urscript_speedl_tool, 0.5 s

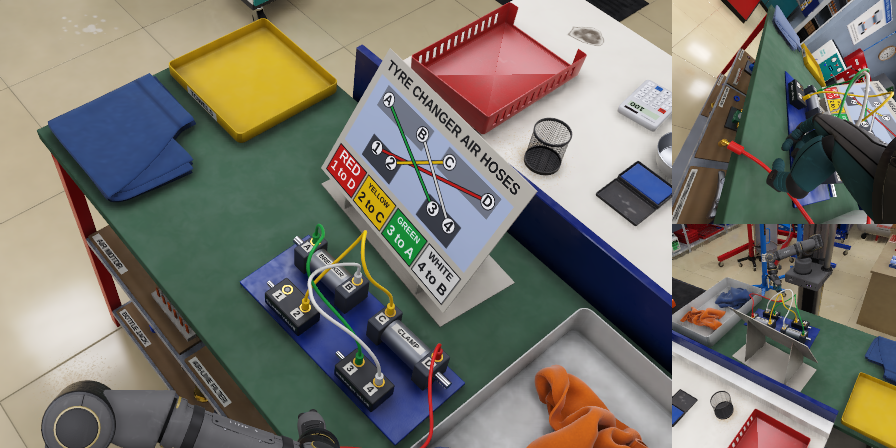R 14 1231 487, 15 99 3, -14 -1 99, 7, tips 15 26 90, 15 53 92, 5 36 62. Base. Camera 1315, 3 80 61, 100 -4 0

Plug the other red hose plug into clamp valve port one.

speedl(in_tool([0.020, 0.009, 0.082, 0.00, 0.09, -0.19]), a=5)
rq_move(235)
set_thumb([0.000, 0.000, 0.000])
set_index([0.000, 0.000, 0.000])
set_middle([0.000, 0.000, 0.000])
set_base([0.000, 0.000, 0.000])
